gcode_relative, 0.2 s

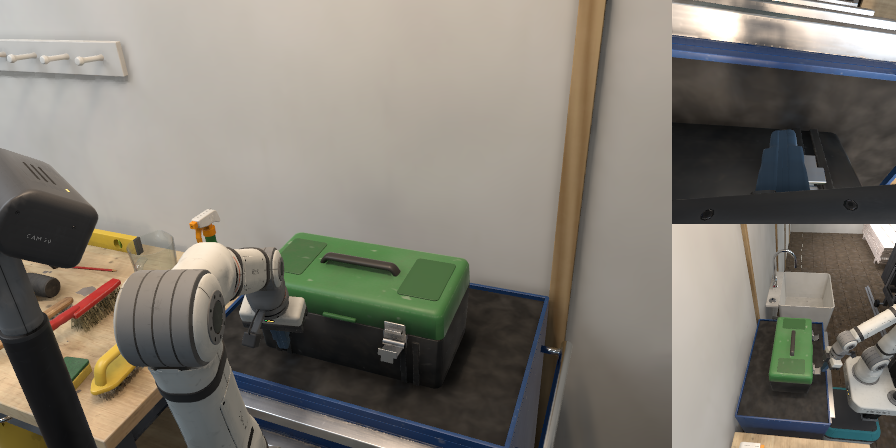R 353 103 96, 32 10 -94, -23 97 3, 0. Camera -412 -432 835, 78 41 -47, 42 -90 -8

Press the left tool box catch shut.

G91 G1 X4.7 Y15.7 Z-21.1 A4.0 B-0.1 C-6.8 S0.5
